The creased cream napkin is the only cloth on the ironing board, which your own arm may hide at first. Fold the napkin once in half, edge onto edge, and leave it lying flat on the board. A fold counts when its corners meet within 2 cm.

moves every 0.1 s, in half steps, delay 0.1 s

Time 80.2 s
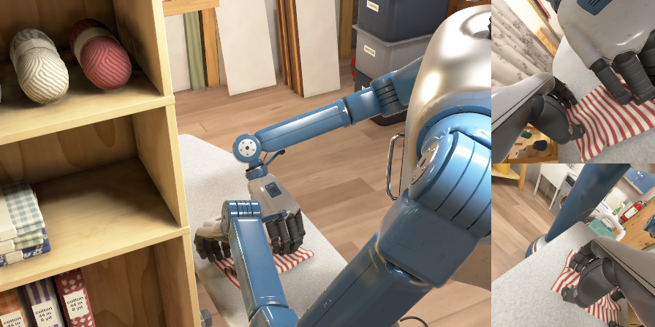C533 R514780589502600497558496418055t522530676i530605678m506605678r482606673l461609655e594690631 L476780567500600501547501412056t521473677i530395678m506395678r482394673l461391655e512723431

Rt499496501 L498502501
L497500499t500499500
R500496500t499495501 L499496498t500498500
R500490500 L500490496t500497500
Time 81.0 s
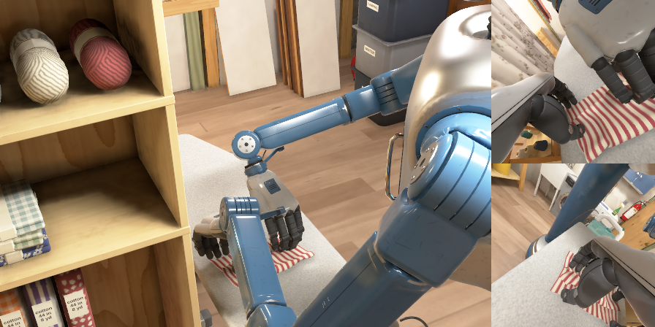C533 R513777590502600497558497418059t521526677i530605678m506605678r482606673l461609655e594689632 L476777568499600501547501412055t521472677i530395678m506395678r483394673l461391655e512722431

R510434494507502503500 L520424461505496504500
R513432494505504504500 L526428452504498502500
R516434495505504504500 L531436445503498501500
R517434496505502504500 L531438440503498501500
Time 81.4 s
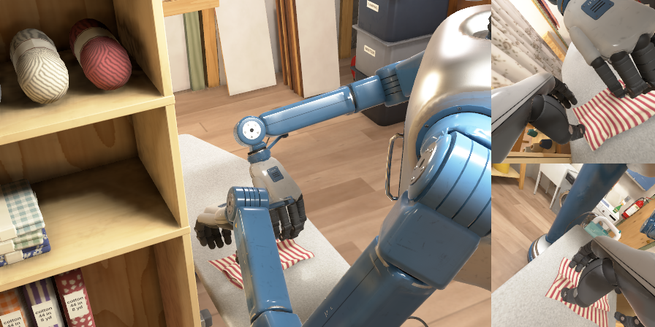C533 R515765590499600502556502417057t521528677i530605678m506605678r482606673l461609655e599684636 L479763561497600505550506413056t521472677i530395678m506395678r483394673l461391655e513723423

R518436495505502504500 L533444436503498501500
R520436494506502501500 L533450433501498502500
R525438494506502501500 L537452431501496502500
R526438493507502503500 L537452431
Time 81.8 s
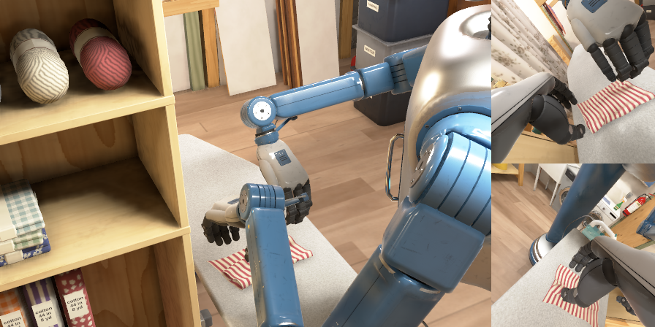C533 R518751590496600506554508416057t522528677i530605678m506605678r482606673l461609655e604678641 L486750549495600508551510415056t521473677i530395678m506395678r483394673l461391655e515724411

R524448497504502502500 L532462439500498500500
R517464496503502501500 L522476457
R510482496 L513490475499500498500
L505496490
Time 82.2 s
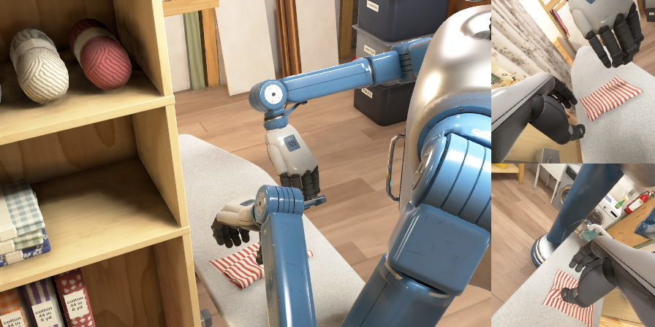C533 R523740589493599510553512416057t522528677i530605678m506605678r482606673l461609655e608672644 L492742537493599510553512416056t521473677i530395678m506395678r483394673l461391655e519724401

hold
hold
hold
hold
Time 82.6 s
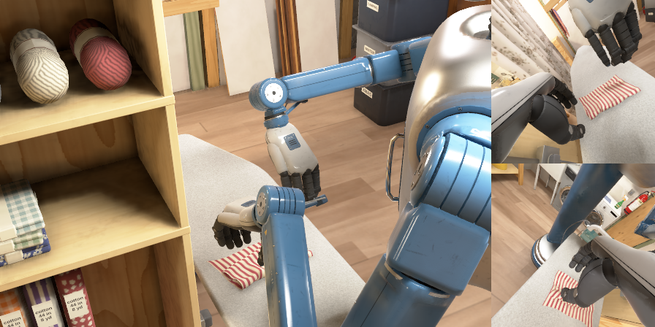C533 R523740589494599510553512416057t522528677i530605678m506605678r482606673l461609655e608672644 L493742536494599510553511416056t521473677i530395678m506395678r483394673l461391655e519724400

hold
L501496497
hold
L501498497
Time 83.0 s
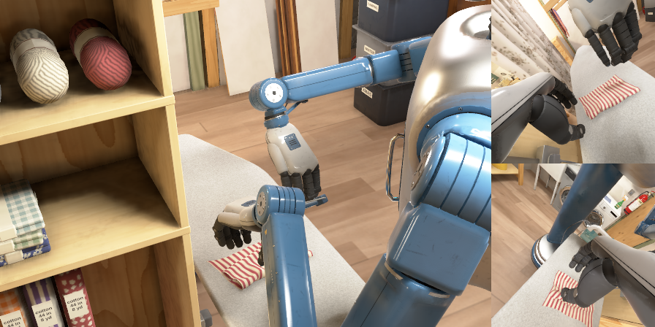C533 R523740589494599510553512416057t522528677i530605678m506605678r482606673l461609655e608672644 L493742536494599510553511416056t521473677i530395678m506395678r483394673l461391655e519724400

hold
hold
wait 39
R502508489t500503500i500498500m500497500r500497500l500497500 L497508507t500498500i500503500m500502500r500503500l500502500
R504520481t500506500i500494500m500494500r500495500l500494500 L494518516t500494500i500506500m500506500r500506500l500505500
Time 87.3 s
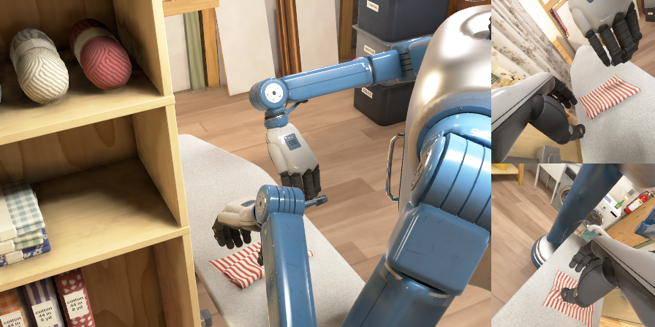C533 R523740589494599510553512416057t522528677i530605678m506605678r482606673l461609655e608672644 L492742536494599510553511416056t521473677i530395678m506395678r483394673l461391655e519724400

R504538469497500499500i500491500r500495500l500494500 L489534528t500491500i500506500m500509500r500509500l500509500
R504550462496502498500t500505500i500495500m500494500r500495500l500494500 L486546537498500501500t500495500i500507500m500505500r500506500l500505500
R505564456496502498500t500505500i500495500m500494500r500495500l500495500 L484562541497500499500t500496500i500506500m500505500r500506500l500505500
R505572456494500499500t500505500r500496500 L484570541499500498500t500496500m500504500l500504500
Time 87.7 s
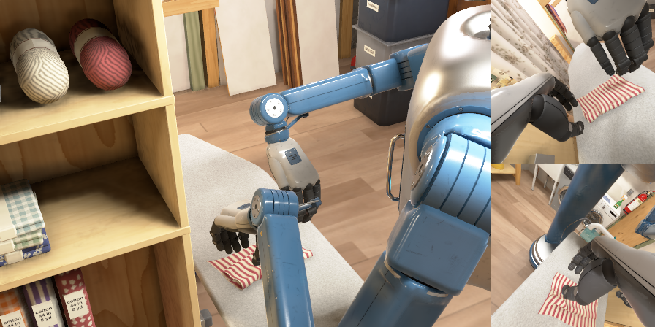C533 R524749583496600508552509415042t522534677i530597678m506598678r482599673l461601655e607677642 L490751543494600508553510416040t521465677i530404678m506403678r483403673l461399655e519725405

R506580461494500499500t500505499i500496499m500499499 L485578536t500498500m500501500
R506578468494502499500t500502500i500499500m500500499 L488578529500500500500t500493498i500504498m500502499
R505570478 L494570516t500499500i500500499m500501500e507504515
R504556488497500499500 L498556508i500499500e504502507
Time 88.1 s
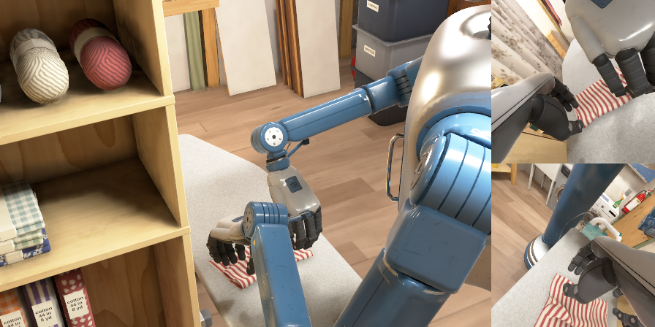C533 R525767575498600505551505414034t522539677i530594678m506595677r482596673l461599655e606685636 L486767550496600506553507415031t522459676i530409677m506406677r483406673l461403655e521727412

R503538493497500499500 L501540502501500502500t500502501e507502503
R501524497 L502526499
R501510497 L501512497
hold
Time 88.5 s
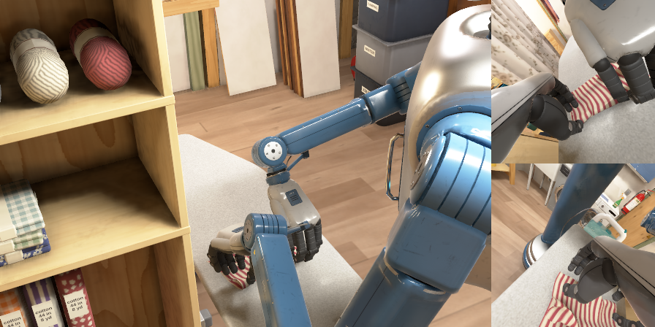C533 R525775574499600503551503414035t522539677i530594678m506595677r482596673l461599655e606689634 L486775551496600505553507415033t521461677i530406678m506407678r483406673l461403655e522727413

hold
hold
hold
R501502497 L501502497
R501514497 L501514497
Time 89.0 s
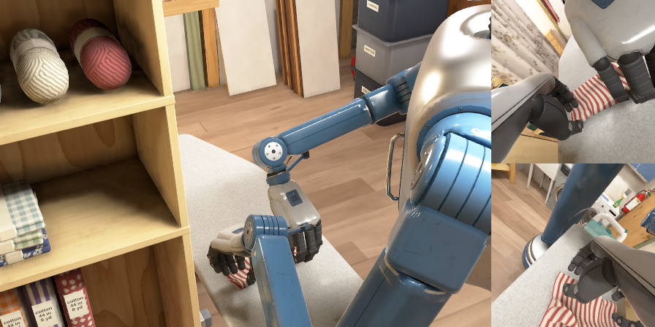C533 R525775574498600503551504414035t522539677i530594678m506595677r482596673l461599655e606689633 L486776551496600506553507415033t521461677i530406678m506407678r483406673l461403655e522727413

R502524496 L501526497
R503520498 L502522499
R502508499 L502510499
R500502500 L501506497
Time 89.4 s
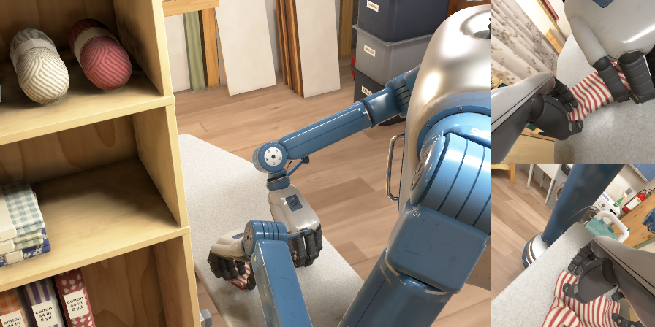C533 R525779574498600503551503414035t522539677i530594678m506595677r482596673l461599655e605691632 L486780552496600506553507415033t521461677i530406678m506407678r483406673l461403655e523728413

R501504497 L501504497
R501504497
R502504499i500501500
R500504500 Lt500499500
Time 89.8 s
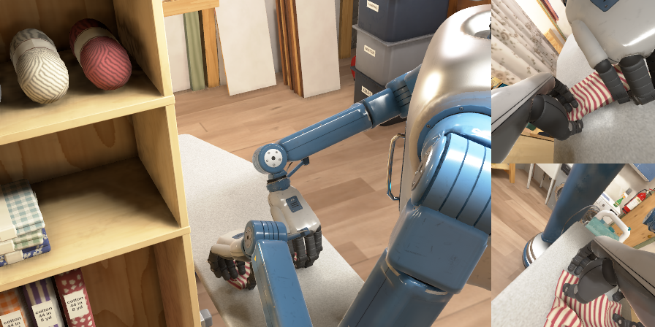C533 R525780574498600503552503414034t522539677i530593678m506595677r482596673l461599655e605691632 L486780552496600506553507415033t521461677i530406678m506407678r483406673l461403655e523728413

Rt499503499i500499500m500499500r500498500l500498500 Lt500498500i500501500m500502500r500502500l500502500
R498502501t500506500i500497501m500496501r500495500l500495500 L499504498t500495500i500504500m500505500r500506500l500505500
R498502504r500495500 L498504501t500495500m500505500l500505500
R497504507t500504500i500495500m500495500r500495500l500495500 L498504504t500494500i500504500m500505500r500506500l500506500
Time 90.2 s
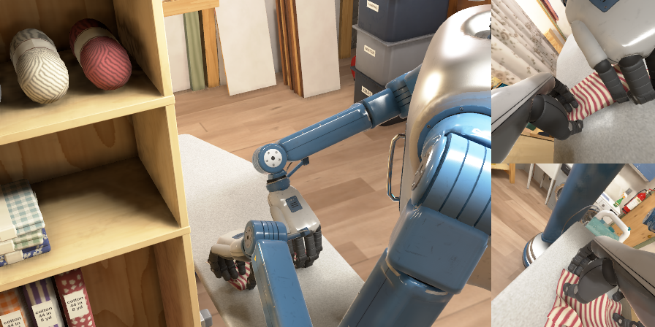C533 R525780574499600503552503414031t521541677i530594678m506594678r482594673l461597655e605691632 L486780552496600506553507415031t521461677i530408678m506409678r483408673l461405655e523728413

R495504508t500505500i500492499m500494500r500495500l500495500 L496502505t500494500i500504500m500505500r500506500l500506500
R495504508t500505500i500491499m500494500r500495500 L496502505t500494500i500504500m500505500r500506500l500506500
R496502505t500504500i500493500m500495500r500495500l500496500 L496502505t500499499i500505500m500505500r500506500l500506500
R498502504t500505500i500494500m500494500r500494500l500496500 L498502504i500505500m500505500r500506500l500506500
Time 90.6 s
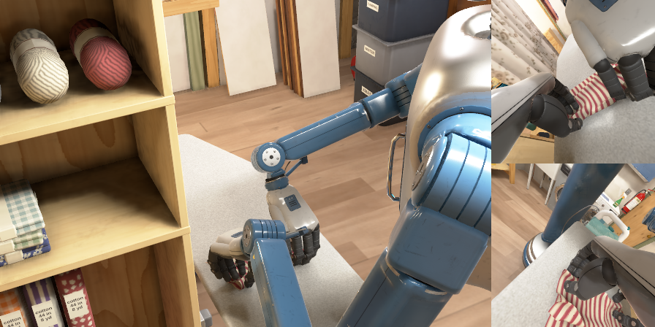C533 R524780576499600502551503414018t522548677i530588678m506586678r482587673l461590655e605691632 L485780553496600505553507415019t521455677i530413678m506415678r483417673l461413655e522728414

R499502506t499505500i500493500m500494500r500494500l500496500 L498502504i500505500m500505500r500506500l500506500
R497502507t499505500i500492499m500494500r500494500l500496500 L498502504i500505500m500499500r500506499l501506500
R497502507t500505499i500493499m500494499r500494500l500496500 L498502504i500505500r500506499l501506500
R496502505t500505500i500493500m500494500r500494500l500496500 L498502504i500505500r500505500l500506500
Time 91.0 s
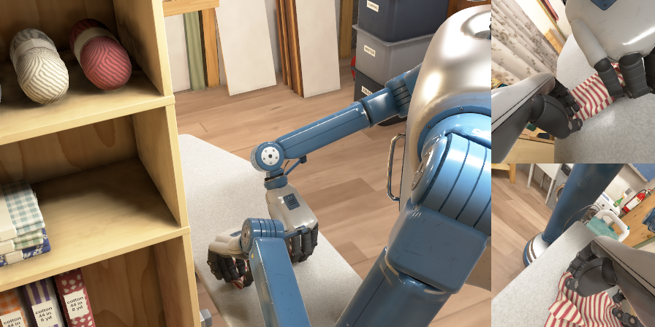C533 R523780577499600503552503414005t521553677i530581679m506579678r482580673l460585655e604691632 L484780554496600506553507415015t521457676i530420678m506420678r483424673l461421655e522728415

R498502504t501500500i500495500m500494500r500494500l501495500 Li500505500r500504500
Ri500493499m500494499r500494500l501495500 L500504500i500506500
Rt500505498m500498498l500495500 Li500506500
Rt501513496i499493497m500497498l500494500 L499504498t501495500i500502499m500501500r500498500l500498500
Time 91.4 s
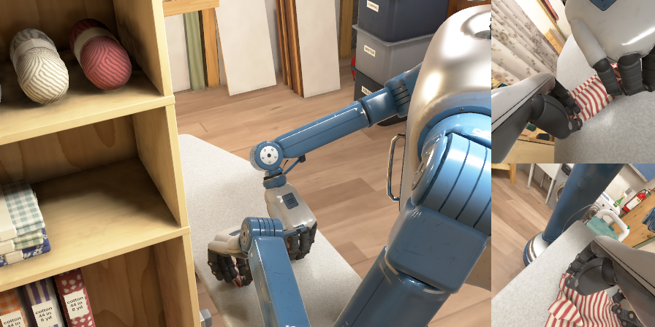C533 R523780578498600503552503414000t521553677i530575679m506573679r482572673l461579655e604691632 L484780555496600506553507415014t521457676i530426679m506418678r483430672l461427655e522727416

Rt502520494i499490496m501496498 Lt501488498i499505498m500504499l500499500
Rt502521494i499489496 Lt502481496i499506497m500506498r500499500
Rl500499500 Lt502480495i500505498m500507498r500502500l500502500
Rt502520493m500494497 Li500505498
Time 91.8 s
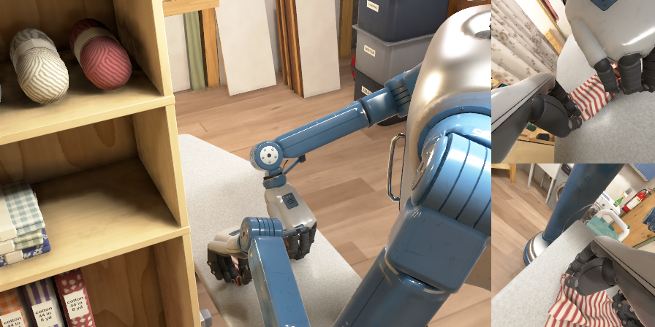C533 R523780578498600503552503414000t521555677i531575679m506575678r482570673l461573655e604691632 L484780555496600506553507415003t521453676i529434676m506421677r483428672l461426655e522727417

R502504499 Lt502481495i500506498
Rm500493497 Lm500503500
R502502499 L501502497
R503498498 L502496496t501482495i499509497
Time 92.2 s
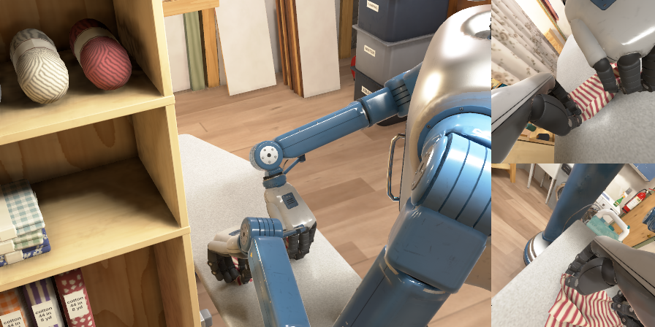C533 R523780578498600503552504414000t522556677i531575679m505575678r482570673l461573655e604691632 L484780555496600506553507415000t522450676i530432677m506426676r483430672l461427655e522727416

R503490498 L502490496m500502499
R506480494 L505480492t501482494
R506472491 L506470491m500503499
R509462487 L509462487
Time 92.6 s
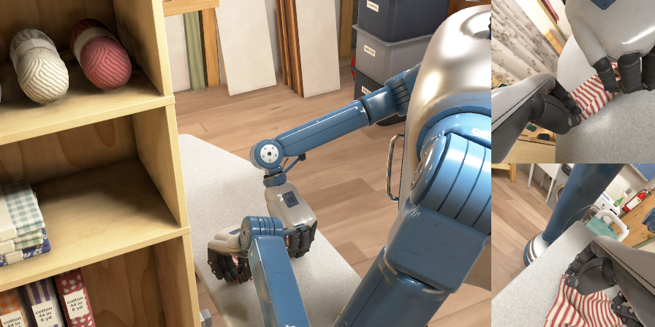C533 R523778578498600503552504414000t522557677i531575679m506572678r482570673l461573655e605690633 L484778555496600506553507415000t521447676i531430678m506427676r483430672l461427655e522728416

R512454485 L512456485499500498500
R516448480 L517448482
R521446477 L522444479
R524446475500500500500 L526446474
